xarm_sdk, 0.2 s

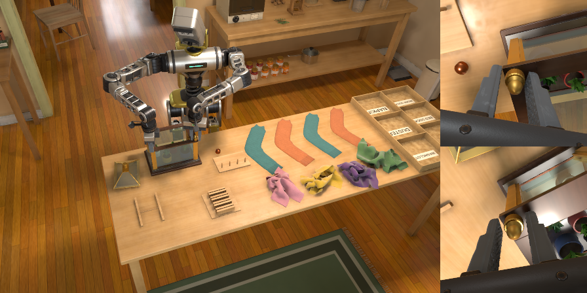R 501 -282 181, -1 -1 -100, -99 12 0, 28. L 468 -60 180, 0 1 -100, -31 -95 -1, 28. Base. Camera 1832 -247 1449, -70 16 -69, 20 98 3
right.set_servo_cartesian([500.7, -282.4, 180.6, 179.7, -0.3, -96.9])
right.set_gripper_position(214)
left.set_servo_cartesian([468.0, -60.2, 180.5, -179.6, 0.0, -18.2])
left.set_gripper_position(214)
base.move(0.0, 0.0, 0.0)

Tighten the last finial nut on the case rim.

right.set_servo_cartesian([500.7, -282.3, 180.7, 179.7, -0.3, -69.9])
left.set_servo_cartesian([468.2, -60.3, 180.5, -179.5, 0.0, 8.3])
